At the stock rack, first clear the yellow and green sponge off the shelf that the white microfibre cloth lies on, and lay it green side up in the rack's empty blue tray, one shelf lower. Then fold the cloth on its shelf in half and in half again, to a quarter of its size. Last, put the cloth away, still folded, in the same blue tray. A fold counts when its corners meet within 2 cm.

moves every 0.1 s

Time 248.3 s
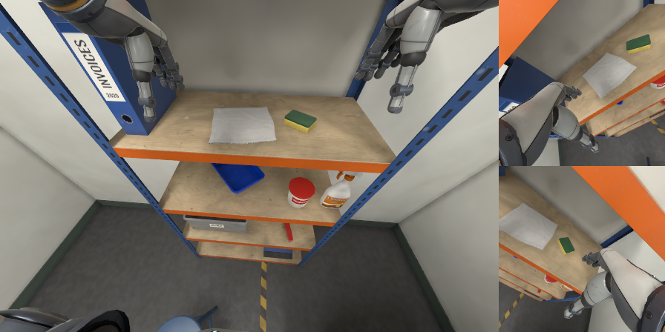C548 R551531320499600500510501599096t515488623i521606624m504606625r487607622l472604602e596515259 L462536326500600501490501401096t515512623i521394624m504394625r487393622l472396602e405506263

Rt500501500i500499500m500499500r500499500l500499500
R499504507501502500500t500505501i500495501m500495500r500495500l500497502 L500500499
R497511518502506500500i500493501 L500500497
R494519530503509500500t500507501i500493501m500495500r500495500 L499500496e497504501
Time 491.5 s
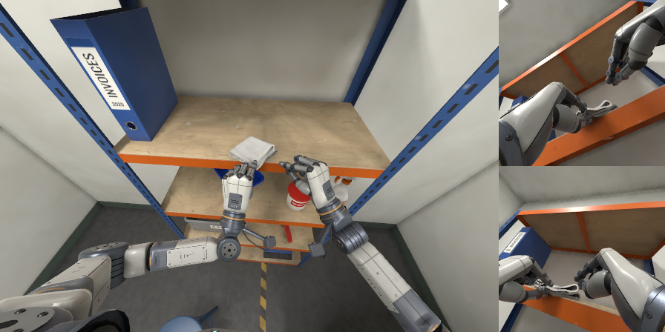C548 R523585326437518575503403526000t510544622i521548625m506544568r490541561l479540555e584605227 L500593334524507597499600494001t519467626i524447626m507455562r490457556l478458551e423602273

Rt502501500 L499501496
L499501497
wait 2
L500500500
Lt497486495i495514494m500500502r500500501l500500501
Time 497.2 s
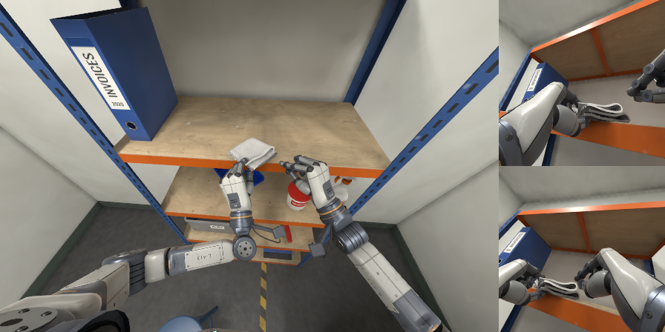C548 R523584326437518575503403526000t510544622i521549625m506544568r490541561l479540555e584605227 L497594336524505597546587484001t516465623i516443624m507456564r490458557l478458552e432608271

L501502500t500490498i501510497
L501502500t500490497
hold
L501501500t501489496i502511496
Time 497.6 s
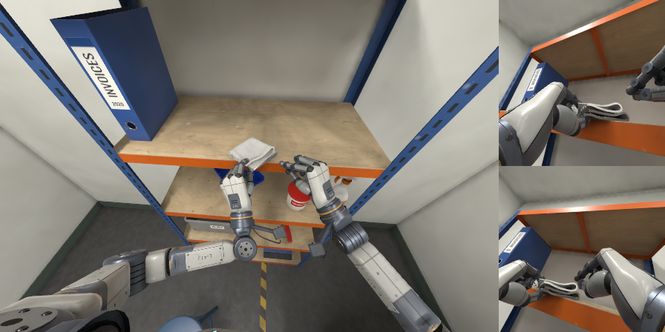C548 R523584326437518575503403526000t510544622i521549625m506544568r490541561l479540555e584605227 L497594336524505597546587484001t516465623i516443624m507455563r490457556l478458551e432608271

L501501500
L501501500t500489497
hold
L500500500500500501500
L500500499501500506500
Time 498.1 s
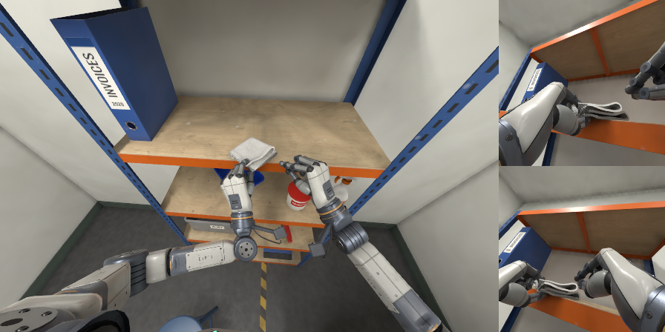C548 R523584326437518575503403526000t510544622i521549625m506544568r490541561l479540555e584605227 L498594336524505597544588485001t516465624i516443624m507455563r490457556l478458551e433608271

L500499499503501513500
L500498500504501516500i502512496
L499498500504501516500t500489496
L500498499504501516500
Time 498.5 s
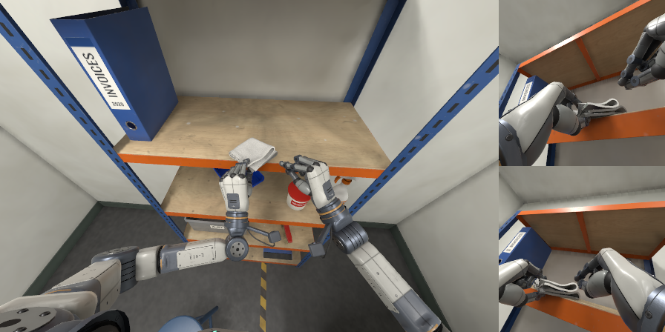C548 R523584326437518575503403526000t510544622i521549625m506544568r490541561l479540555e584605227 L497594336524505597523597489001t517465624i516443625m507455563r490457556l478458551e427605272

L500498499504501516500e486489505
L500498499504501517500
L500498499504501516500
L500499499502501510500
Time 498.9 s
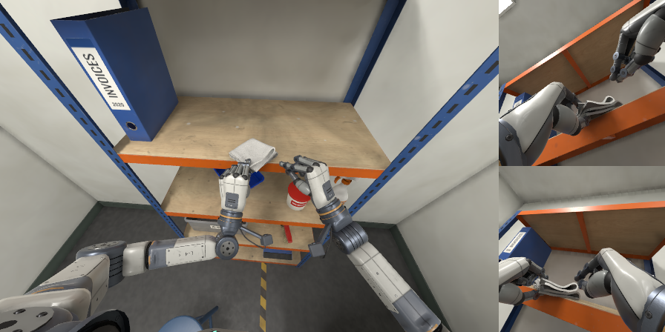C548 R523585326437518575503403526000t510544622i521549625m506544568r490541561l479540555e584605227 L498593335524505597500600495000t518465623i516443625m507455563r490457556l478458551e422601273

L500500500
L500500500500500500500
hold
L500500500
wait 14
Rt501501499
hold
Ri501500500
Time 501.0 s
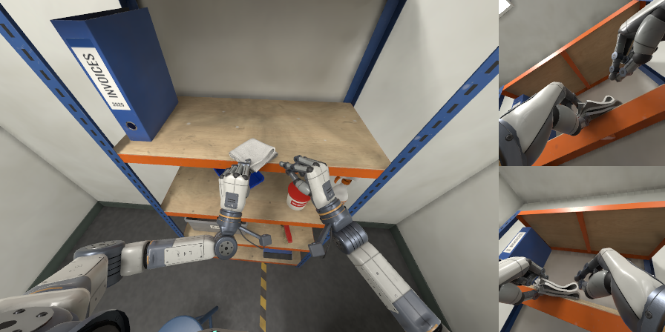C548 R523585326437518575503403526000t510544621i521548625m506544568r490541561l479540555e584605227 L498593335524505597499600495000t518465623i516443625m507455563r490457556l478458551e421601273

R496502499502496498500t502497501i501503501m500500501r500500501l500500501
R491505498504492496500t502488502i500512503m500500503r500500502l500500502e517488516
R488508498505489494500t501479502i498521503m500500505e521483523
R487509498506488493500t501481501i497521501m500500505r500500502l500500502e520482526
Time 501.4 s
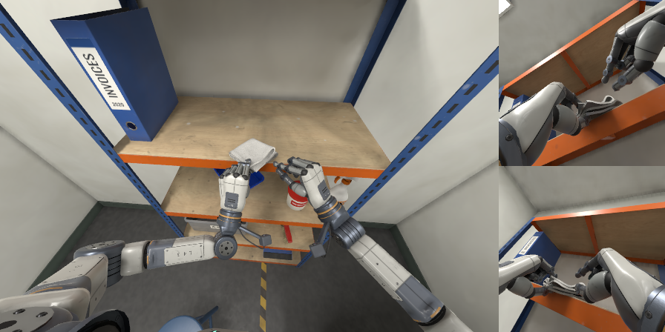C548 R519587325429519568494402520008t511529624i520561628m506543572r490541563l478540557e589600232 L497593335524505597499600495000t518465623i516443625m507455563r490457556l478458551e421601273

R487509498506488493500t501489500i497517500r500500502e516483526
R488508500504490493500t502496500i498510498r500500502e511485524
R489506502503493495500i498501498r500500502l500499501e505491520
R489504505e498499514
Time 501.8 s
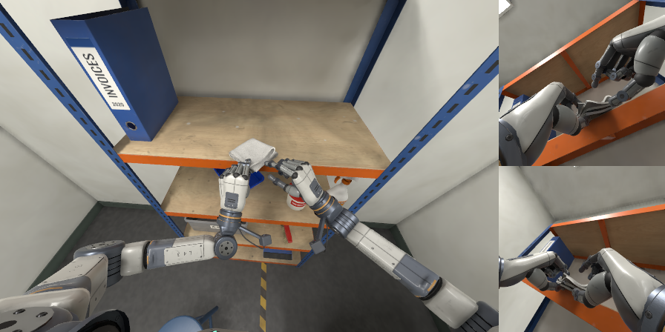C548 R514590325423521560484402512021t513522624i517572626m506544574r490541565l478540559e594595243 L497593335524505597499600495000t518465623i516443625m507455563r490457556l478458551e421601273

R489503506t501501500i498498499r500499501l501499501e494503511
R488502507t501501501i499499500e494503510
R490503507
R492502506t501501501i499499500
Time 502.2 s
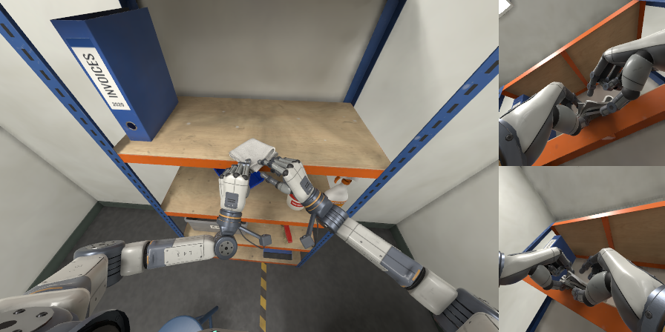C548 R509592328423521560484402513020t514523624i516571626m506544574r490540566l479539559e591596247 L497593335524505597499600495000t518465623i516443625m507455563r490457556l478458551e421601273

R494502505
R494501504
R496501503
hold
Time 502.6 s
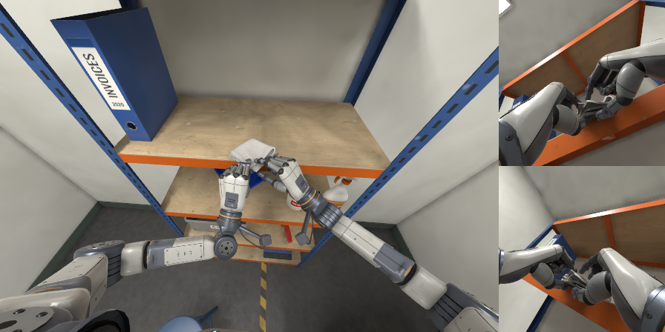C548 R507592330423521560484402513019t515523625i515571626m506544574r490540566l479539559e589597249 L498593335524505597499600495000t518465623i516443625m507455563r490457556l478458551e421601273

hold
R499499498t500503500i500496500
R498499496t500506500i500493500
R498500496i500493500
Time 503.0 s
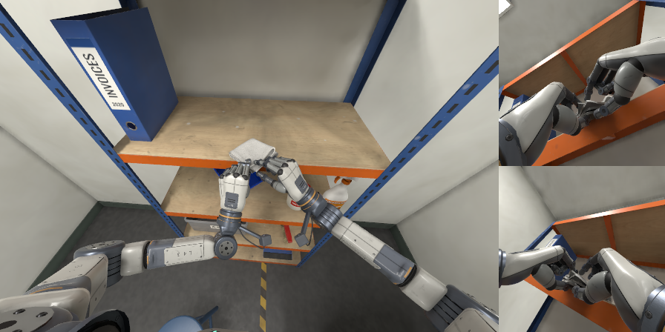C548 R507592329423521560484402513014t515526625i515567626m506544574r490540566l479539559e589598249 L498593335524505597499600495000t518465623i516443625m507455563r490457556l478458551e421601273

R499500497t500506500i500493500
R499499498t500505500i500493500
Rt500505500i501492500
R500500500t500505500i501492500
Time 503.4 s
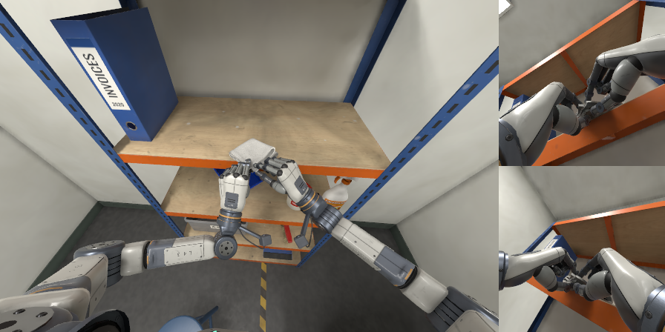C548 R506592328423521560484402513003t515533625i516559626m506544574r490540566l479539559e589598248 L497593335524505597499600495000t518465623i516443625m507455563r490457556l478458551e421601273

Rt500506500i501492499
Rt500506499i501492498
Rt500507499i501492498
Rt500508499
Rt500506498
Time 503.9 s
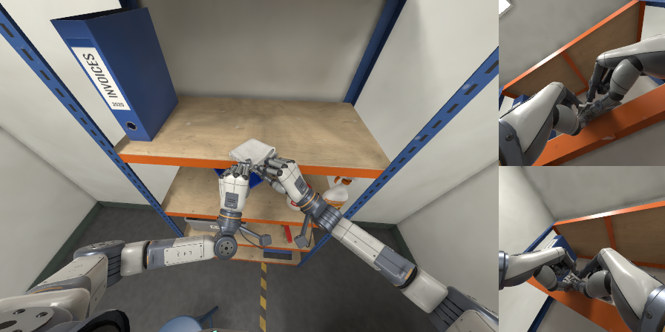C548 R506592328423521560484402513000t515536625i516554626m506544574r490540566l479539559e589598248 L497593335524505597499600495000t518465623i516443625m507455563r490457556l478458551e421601273

Rt501513496i502486496m500500497r500501498l500500498
Rt502518494i504481493r500500497
Rm500500497r500500497l501500497
Ri503482493m500500497r500500497l501501497
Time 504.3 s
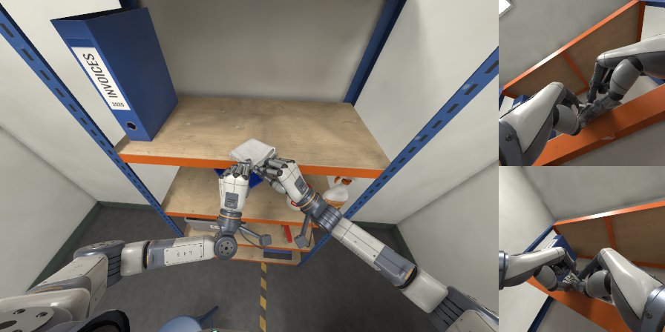C548 R506592328423521560484402513000t515536625i516552626m506544571r490540564l479539557e589598248 L497593335524505597499600495000t518465623i516443625m507455563r490457556l478458551e421601273

Rt501519493m500500497r500500497
Rt501519493m500500497r500500497l500500498
Rt500520493i500482492m500500497r500500497l500500498
Rm500500497l500501498
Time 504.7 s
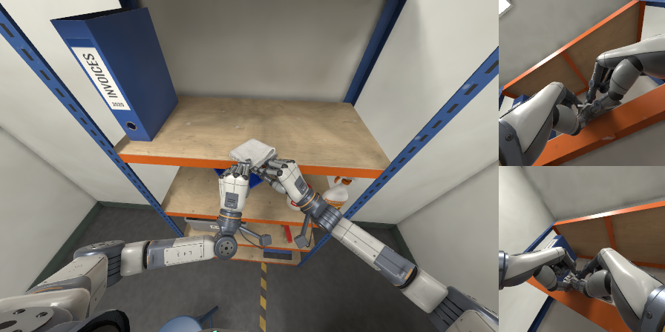C548 R506592328423521560484402513000t516536626i520551626m506544567r490540559l479540554e589598248 L497593335524505597499600495000t518465623i516443625m507455563r490457556l478458551e421601273

Rm500500497r500501497l500501498
Rm500500497l500501498
Rr500501498 Lt498493497i501508497m500500501r500500501l500500501
Ri500481492m500501498r500501499l500501499 Lt498504500i500495500m500502504r500501504l501501504
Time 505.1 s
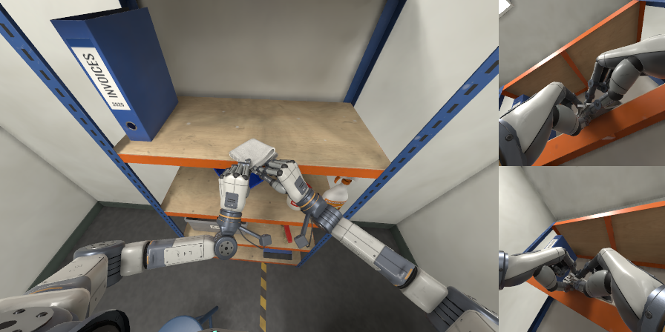C548 R506592328423521560484402513000t516537625i520552626m506544564r490541557l478541551e589598248 L497593335524505597499600495001t517465623i516443624m507455563r490457556l478458552e421601273

Lt498515501i499484501m499501509r500502508l501502506
Rr500502499 Lt498517501i499481501m499501509r500501505l501502507
Lt498515500i499485500l500501504
Lt499506500i499494500r500500502
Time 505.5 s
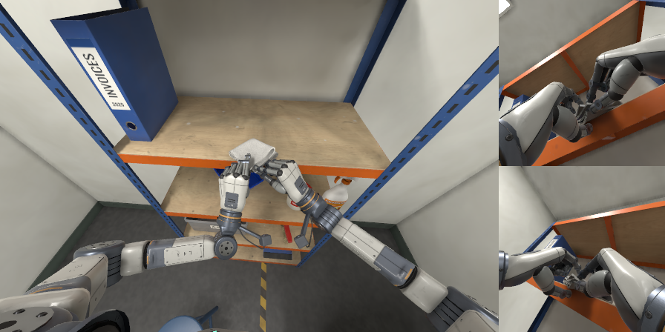C548 R506592328423521560484402513000t514537625i516552626m506545563r490543556l478542551e589598248 L498593335524505597499600495028t515483624i515423625m506457573r490459563l478461559e421601273

Li500499500m500500502l500500501
Lr500500502
Lr500500502
hold
Lr500501501
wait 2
L499500501
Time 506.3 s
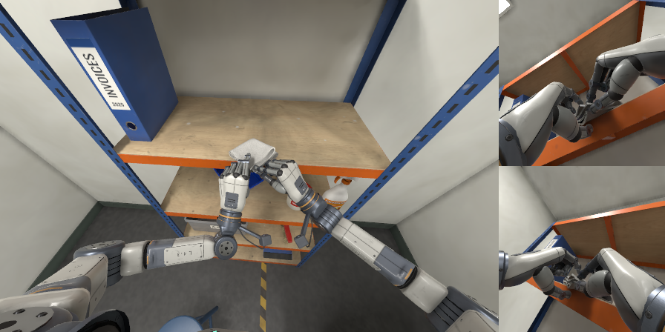C548 R506592328423521560484402513000t514537625i516552626m506545563r490543556l478542551e589598248 L497593335524505597499600495028t515483624i515423625m506457575r490460566l478461560e421601273

L498500502
L497500502
L496500502
L496500503
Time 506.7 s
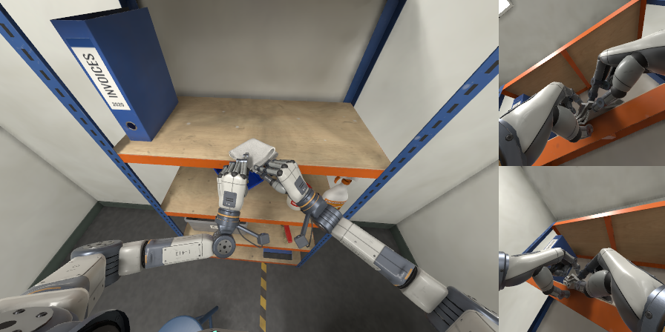C548 R506592328423521560484402513000t514537625i516552626m506545563r490543556l478542551e589598248 L496593336524505597499600495028t515483624i515423625m506457575r490460566l478461560e420600273

L496501503
L497501502
L498500501
hold
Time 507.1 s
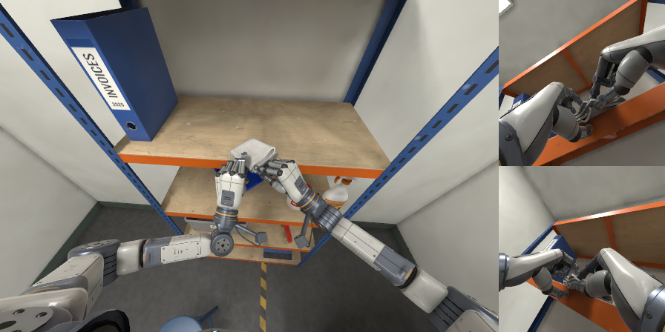C548 R506592328423521560484402513000t514537625i516552626m506545563r490543556l478542551e589598248 L495593337524505597499600495028t515483624i515423625m506457575r490460566l478461560e419600274

hold
L500505500
L500509500
L500509500
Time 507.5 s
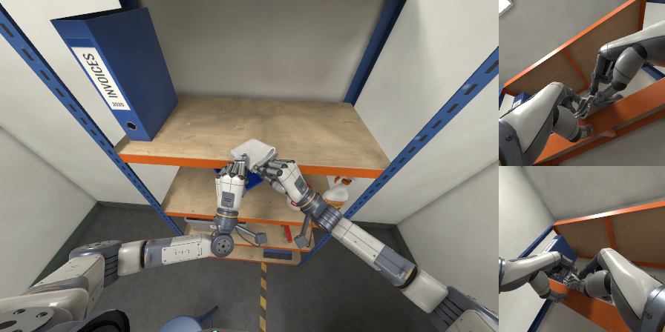C548 R506592328423521560484402513000t514537625i516552626m506545563r490543556l478542551e589598248 L495596337524505597499600495028t515483624i515423625m506457575r490460566l478461560e420600273

L500507500
L500506500
L501504499
L502502499
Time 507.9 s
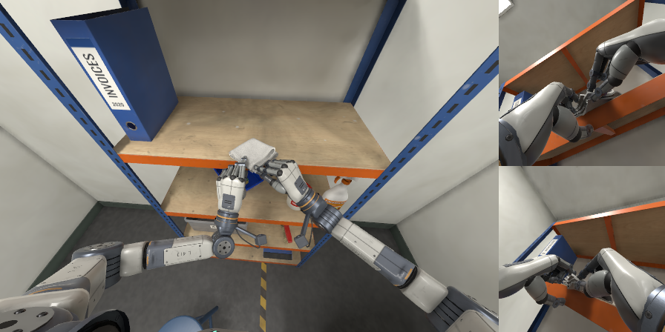C548 R506592328423521560484402513000t514537625i516552626m506545563r490543556l478542551e589598248 L495598337524505597499600495028t515483624i515423625m506457575r490460566l478461560e420601273

L502501499
L503501498
L503501498
L503501498
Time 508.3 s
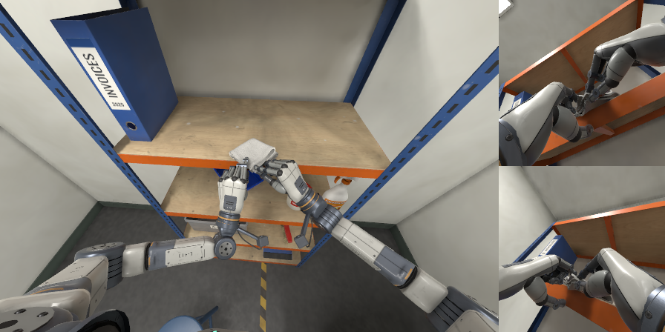C548 R506592328423521560484402513000t514537625i516552626m506545563r490543556l478542551e589598248 L496598336524505597499600495028t515483624i515423625m506457575r490460566l478461560e421601273

L503500498
L502500499
hold
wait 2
R500501499 L500498500t500495500i500505500
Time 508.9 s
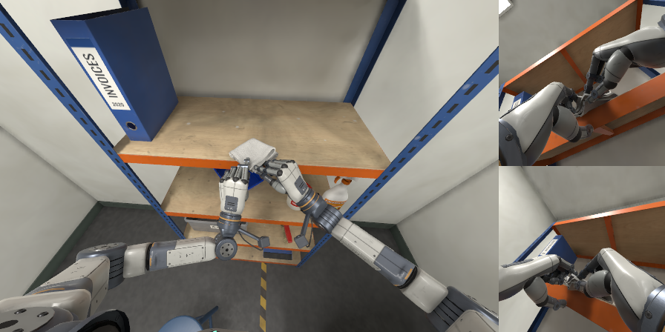C548 R506592328423521560484402513000t514537625i516552626m506545563r490543556l478542551e589598248 L497598336524505597499600495028t515483624i515423625m506457575r490460566l478461560e422602273

L500496500
R500502498 L500494500i500505500
L500494500t500496500i500505500
R500502499 L500495500t500496500i500505500
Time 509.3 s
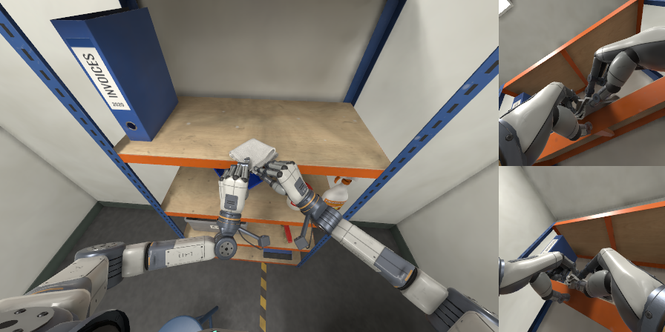C548 R506593327423521560484402513000t514537625i516552626m506545563r490543556l478542551e589598248 L497596336524505597499600495020t515478624i515429626m506457574r490460566l478461560e421601273

R500501499 L499496500t500496500i500505500
R500501499 L499496500t500496500i500505500
L500496500t500496500i500505500
L500496500t500496500i500505500
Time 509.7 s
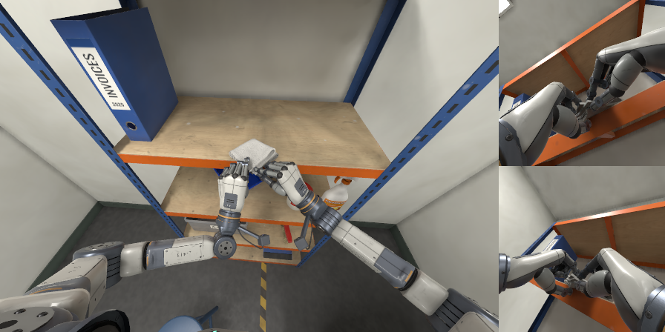C548 R506593327423521560484402513000t514537625i516552626m506545563r490543556l478542551e589598247 L497595336524505597499600495012t515473624i516435626m506457575r490460566l478461560e421601273

L500497500t500496500i500506500
Lt500496500i500506500
Lt500496500i500506500
Lt500495500i501507500
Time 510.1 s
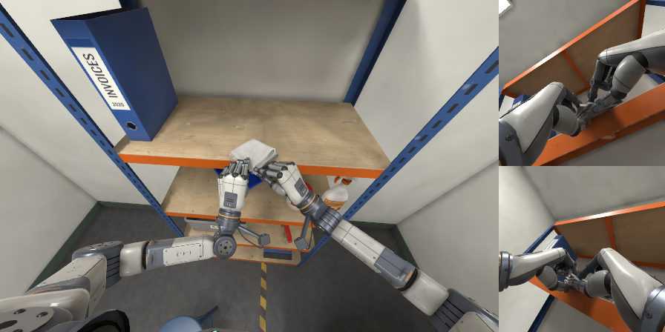C548 R506593327423521560484402513000t514537625i516552626m506545563r490543556l478542551e589598247 L497594336524505597499600495005t515469625i516441626m506457575r490460566l478461560e421601273

Lt500495500i501507500
Lt500494500i501508499
Lt500493500i502509498
Lt500495498i501507498
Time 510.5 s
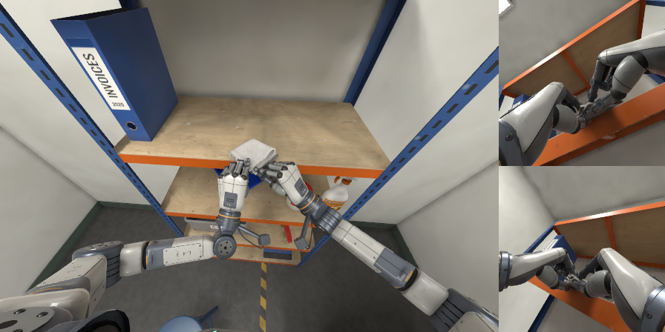C548 R506593327423521560484402513000t514537625i516552626m506545563r490543556l478542551e589598247 L497594336524505597499600495002t515468626i516444627m506457575r490460566l478461560e421601273

L500500501t500488496i502513496m500500499r500500499l501500499
Lt501482494i503518493m500500497r500500497l501500497
Lt501478493i503519492
Lm500500497r500500497l501500497
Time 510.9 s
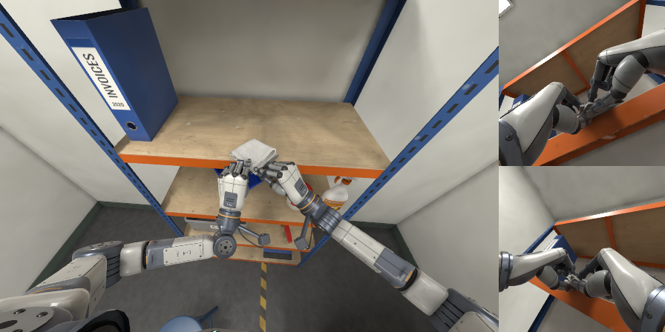C548 R506593327423521560484402513000t514537625i516552626m506545563r490543556l478542551e589598247 L497594336524505597499600495000t517467625i520446627m506457572r490460564l479461557e421601273

Lm500500497r500500497l500500498
Lt499481494m500500497r500500497l500500498
Lm500500497r500500497l500500498
Lm500500497r500500497l500499498
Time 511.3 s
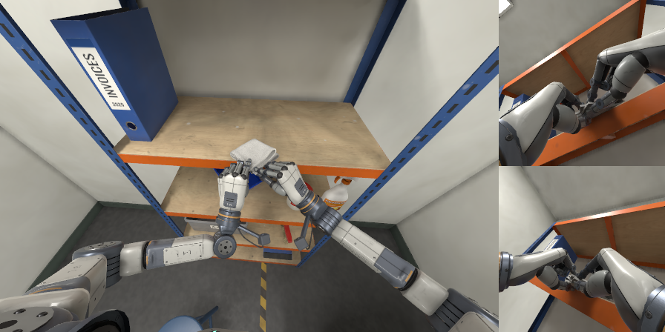C548 R506593327423521560484402513000t514537625i516552626m506545563r490543556l478542551e589598247 L497594336524505597499600495000t517466625i520446627m506457568r490460560l479461554e421601273

Rt502513496i502488496m500500502r500499502l500499501 Li500520492m501500497l500499498
Rt501501498i500502499m500499506r500499504l501498503 Lm501500497r500499498l500499498
Rt501493499i499511499m500497509r500497507l501498507 Lm500500497l500499498
Rt501493499i498513499m500499508r500498507l500499504 Lm500499498
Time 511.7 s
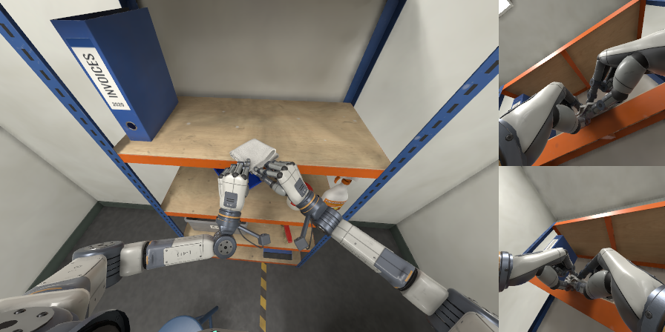C548 R506593327423521560484402513000t514535624i516555626m506543569r490541560l479540555e589598247 L497594336524505597499600495000t515467625i516446626m507457565r491459557l478459552e421601273

Rt501493500i498514498m500501506 Lr499499499l500499499
Rt500497500i499506500m500501502l500500502 Lm500499499
Ri500501500m500500501r500500502 Lm500499499r499499499
Ri500498500 Lr500498499
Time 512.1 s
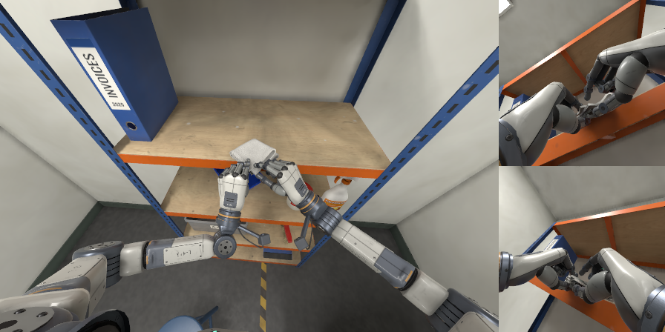C548 R506593327423521560484402513011t515529624i515566625m506543574r490540566l478539558e589598247 L497594336524505597499600495001t515467625i516446626m507455563r490458556l478458551e421601273

Ri500498500l501500501
hold
R502500498
R505499496
R508498494
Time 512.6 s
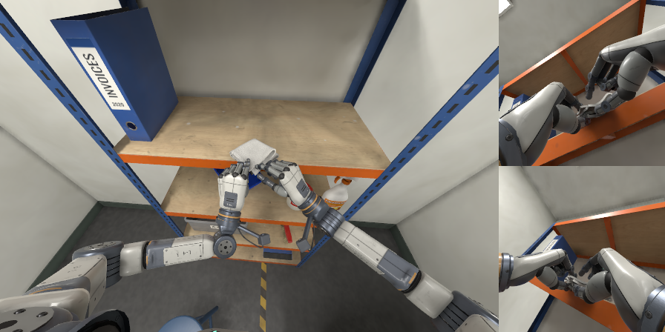C548 R508593326423521560484402513010t515529624i515564625m506543574r490540566l479539559e590598246 L497594336524505597499600495001t515467625i516446626m507455563r490457556l478458551e421601273

R510497493
R513497491
R514496490 L500498500499500500500
R513495490 L499490500494502502500
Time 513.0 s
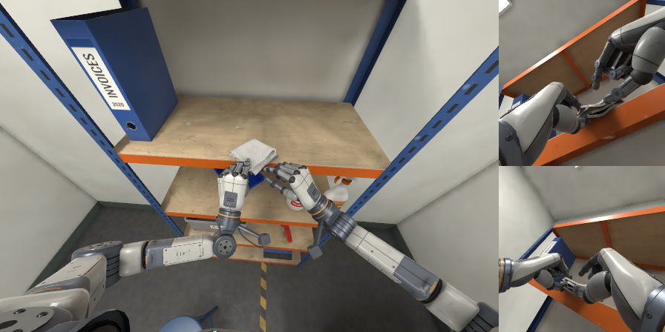C548 R513591322423521560484402513010t515529624i515564625m506543574r490540566l479539559e594594242 L497593336524507597499600493001t515467625i516446626m507455563r490457556l478458551e420601273

R511494491 L497482501488505504500
R513492491 L495477501486507505500e475478504
R515490490 L494477500486509505500
R517486492498500498500 L494479500486511506500
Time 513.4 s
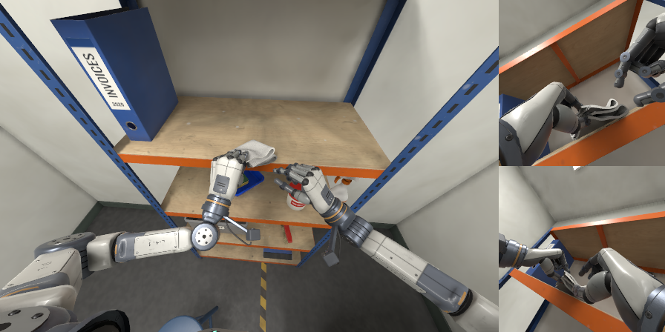C548 R518588318423521560484402513010t515529624i515564625m506543574r490540566l479539559e599589238 L495586336532526591491597476001t515467625i516446626m507455563r490457556l478458551e411592274

R518483495497499495500 L492480501487513506500
R518481498495499493500 L491481501488514506500
R517479501495499493500 L491482501488514506500
R517478501494499492500 L490482501488514507500
